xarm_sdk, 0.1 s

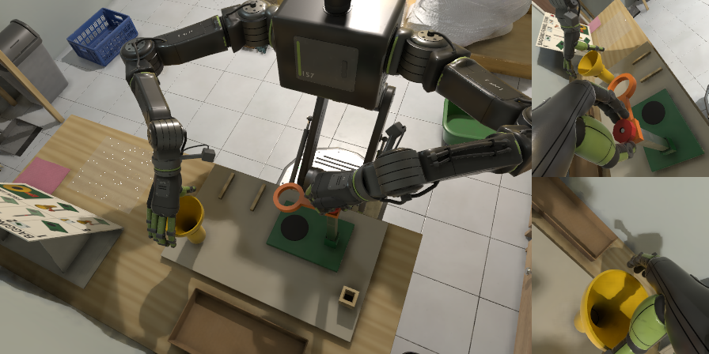R 566 -195 147, 1 1 -100, 98 19 1, 96, tips 15 -29 113, 21 122 113, 4 123 114, -13 123 111, -29 119 90. L 442 145 248, 0 1 -100, -8 100 1, 31, tips 14 -22 125, 24 -68 125, 6 -69 125, -10 -43 56, -22 -41 51. Base. Camera 777 244 947, -42 -31 -85, -42 90 -12
right.set_servo_cartesian([565.5, -195.0, 147.1, 179.4, -0.3, 100.9])
right.set_gripper_position(850)
right.move_thumb(15.2, -29.0, 113.3)
right.move_index(21.2, 122.2, 113.5)
right.move_middle(4.2, 122.8, 114.5)
right.move_ring(-12.5, 123.3, 111.2)
right.move_little(-28.9, 119.1, 90.2)
left.set_servo_cartesian([442.0, 145.3, 247.7, 179.5, -0.1, -175.3])
left.set_gripper_position(279)
left.move_thumb(14.3, -21.8, 124.5)
left.move_index(23.7, -67.7, 125.4)
left.move_middle(6.2, -68.9, 125.4)
left.move_ring(-10.2, -42.7, 56.2)
left.move_little(-21.7, -41.4, 50.9)
base.move(0.0, 0.0, 0.0)

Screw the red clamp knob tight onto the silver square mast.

right.set_servo_cartesian([565.2, -194.8, 147.4, 179.4, -0.3, 100.9])
right.move_thumb(15.0, -29.3, 113.4)
right.move_index(21.1, 122.0, 113.2)
right.move_middle(4.2, 123.0, 114.4)
right.move_ring(-12.6, 123.3, 111.3)
right.move_little(-28.9, 119.5, 90.6)
left.set_servo_cartesian([441.6, 145.2, 247.8, 179.9, 0.1, -150.6])
left.set_gripper_position(463)
left.move_thumb(15.4, -12.6, 124.5)
left.move_index(23.8, -79.0, 125.5)
left.move_middle(6.2, -80.2, 125.4)
left.move_ring(-10.2, -41.1, 60.3)
left.move_little(-20.8, -39.3, 55.0)
base.move(0.0, 0.1, 0.0)
